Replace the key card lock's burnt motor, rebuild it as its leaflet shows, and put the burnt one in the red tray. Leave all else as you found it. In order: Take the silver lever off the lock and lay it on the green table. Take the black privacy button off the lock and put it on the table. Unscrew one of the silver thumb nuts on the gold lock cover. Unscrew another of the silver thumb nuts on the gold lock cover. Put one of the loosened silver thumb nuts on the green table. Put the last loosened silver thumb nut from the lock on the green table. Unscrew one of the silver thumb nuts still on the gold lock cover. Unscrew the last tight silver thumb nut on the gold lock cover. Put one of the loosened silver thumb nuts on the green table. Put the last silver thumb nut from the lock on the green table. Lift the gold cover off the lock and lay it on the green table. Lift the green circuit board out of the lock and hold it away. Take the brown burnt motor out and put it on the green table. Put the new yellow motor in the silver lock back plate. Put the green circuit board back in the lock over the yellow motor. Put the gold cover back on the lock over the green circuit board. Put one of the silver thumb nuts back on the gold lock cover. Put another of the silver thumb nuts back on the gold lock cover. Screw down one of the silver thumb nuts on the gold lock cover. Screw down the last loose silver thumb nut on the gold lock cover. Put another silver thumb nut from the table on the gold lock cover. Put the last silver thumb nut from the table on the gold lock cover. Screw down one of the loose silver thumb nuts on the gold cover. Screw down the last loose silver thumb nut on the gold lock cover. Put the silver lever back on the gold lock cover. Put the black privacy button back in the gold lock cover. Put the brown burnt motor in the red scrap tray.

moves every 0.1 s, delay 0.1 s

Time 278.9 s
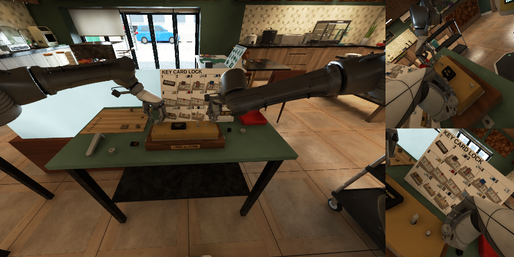C538 R524585383500600499484501599016t516534634i526567635m507565635r489546560e606513316 L456585380500600500400500509016t516468634i526435636m507437635r489453560e384527312

R498498499500520499500t501519494 L498499499500520500500t500481494
R498498500501525499500t501519494 L498499499499525500500t500481494e524509517
R498499500501527500500t501519494 L498499499499526501500t500481494
R498499500500527500500t501520493 L498499499500527501500t500482494
R497498500500527499500t501520493m500496498e470494512 L498499499500527500500t500481494
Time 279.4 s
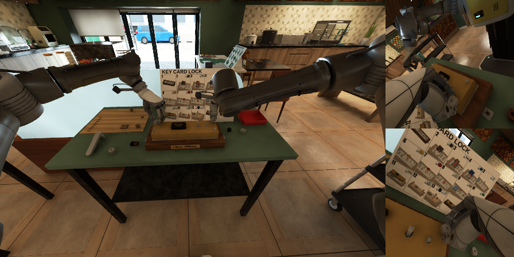C538 R525585383499600500518500598015t516533634i526567634m507562634r489546560e599510319 L456585380500600500409500542016t516468634i526435636m507437635r489453560e392530318

R496498500500527499500t501520493m500497499 L498499500499527500500t500482494
R496498500500526499500t501520493 L498499500500525501500t500482494
R497498501500517499500t501520493 L498499500500517501500t499482494e522501509
R497498501501507499500t501521493 Lt499482495i497516494
Rt501520493m500495498 Lt499483495
